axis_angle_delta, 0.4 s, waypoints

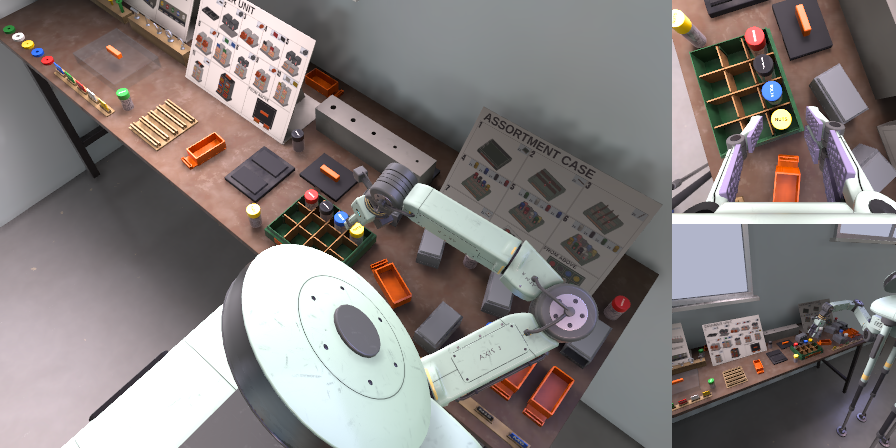R 559 294 119, 12 38 -92, 95 -31 0, 54. Base. Camera 0 -131 1143, 41 37 -83, 67 -74 0

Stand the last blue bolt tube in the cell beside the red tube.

position: 0.5 -15.8 2.2; rotation: -0.34 0.19 -0.92 26.6; gripper: 5.6
base: 0.0 0.0 0.0
